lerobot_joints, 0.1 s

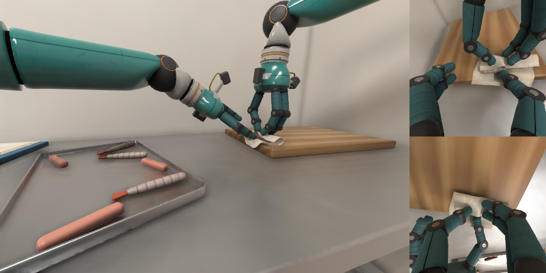R joints 131 84 -106 103 110 -73 -145, 511 -286 898, 1 9 -100, -100 -9 -2, 16, tips 0 -18 145, 12 15 146, -12 15 146. L joints 104 22 -67 68 105 -37 40, 558 -254 895, 5 -85 -52, -97 9 -24, 79, tips 0 48 146, 12 -48 146, -12 -48 147. Torso joints 382. Base. Head -18 12. Camera 183 -28 960, 93 -30 -21, -31 -95 0
{"right_j1.pos": 130.6, "right_j2.pos": 84.2, "right_j3.pos": -105.5, "right_j4.pos": 103.5, "right_j5.pos": 110.5, "right_j6.pos": -72.9, "right_j7.pos": -144.7, "right_grip.pos": 13, "right_thumb_x.pos": 0.0, "right_thumb_y.pos": -18.4, "right_thumb_z.pos": 144.7, "right_index_x.pos": 11.5, "right_index_y.pos": 14.9, "right_index_z.pos": 146.1, "right_middle_x.pos": -11.5, "right_middle_y.pos": 15.5, "right_middle_z.pos": 146.0, "left_j1.pos": 104.1, "left_j2.pos": 21.9, "left_j3.pos": -67.4, "left_j4.pos": 68.2, "left_j5.pos": 105.1, "left_j6.pos": -37.2, "left_j7.pos": 40.0, "left_grip.pos": 63, "left_thumb_x.pos": 0.0, "left_thumb_y.pos": 48.2, "left_thumb_z.pos": 145.5, "left_index_x.pos": 11.5, "left_index_y.pos": -47.8, "left_index_z.pos": 146.4, "left_middle_x.pos": -11.5, "left_middle_y.pos": -48.0, "left_middle_z.pos": 146.8, "t1.pos": 382.2, "forward.pos": 0.0, "left.pos": 0.0, "turn_left.pos": 0.0, "pan.pos": -17.9, "tilt.pos": 12.0}

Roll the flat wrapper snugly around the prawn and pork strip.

{"right_j1.pos": 130.6, "right_j2.pos": 84.3, "right_j3.pos": -105.5, "right_j4.pos": 103.4, "right_j5.pos": 110.5, "right_j6.pos": -72.9, "right_j7.pos": -144.6, "right_grip.pos": 14, "right_thumb_x.pos": 0.0, "right_thumb_y.pos": -19.9, "right_thumb_z.pos": 144.9, "right_index_x.pos": 11.5, "right_index_y.pos": 15.3, "right_index_z.pos": 146.3, "right_middle_x.pos": -11.5, "right_middle_y.pos": 16.0, "right_middle_z.pos": 146.2, "left_j1.pos": 104.1, "left_j2.pos": 21.8, "left_j3.pos": -67.6, "left_j4.pos": 68.1, "left_j5.pos": 104.8, "left_j6.pos": -37.1, "left_j7.pos": 39.9, "left_grip.pos": 64, "left_thumb_x.pos": 0.0, "left_thumb_y.pos": 49.8, "left_thumb_z.pos": 145.5, "left_index_x.pos": 11.5, "left_index_y.pos": -48.1, "left_index_z.pos": 146.4, "left_middle_x.pos": -11.5, "left_middle_y.pos": -48.4, "left_middle_z.pos": 146.7, "t1.pos": 382.0, "forward.pos": 0.1, "left.pos": -0.1, "turn_left.pos": 0.0, "pan.pos": -17.9, "tilt.pos": 12.0}
